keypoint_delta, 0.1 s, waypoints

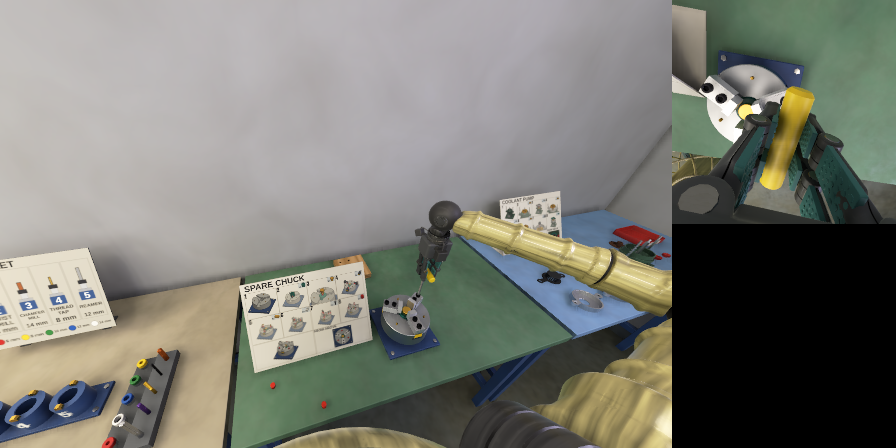R 312 578 548, -1 100 0, 99 1 14, 20. Base. Camera 834, 0 57 82, 100 0 0

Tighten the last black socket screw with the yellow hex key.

R498500500521500509481500493 B500500500
